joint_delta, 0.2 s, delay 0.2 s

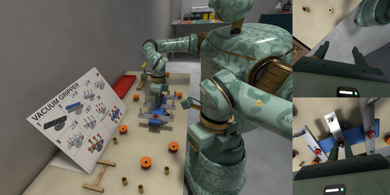R joints 97 20 -87 112 -129 113 87, 404 -33 104, 1 0 -100, -53 -85 0, 19. L joints 117 82 -92 129 145 -124 13, 362 356 182, 0 -1 -100, -98 -22 0, 74. Torso joints 284. Base. Camera 545 597 566, -10 -83 -55, -98 17 -7

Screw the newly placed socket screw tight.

R557501441500576418063500 B500500500
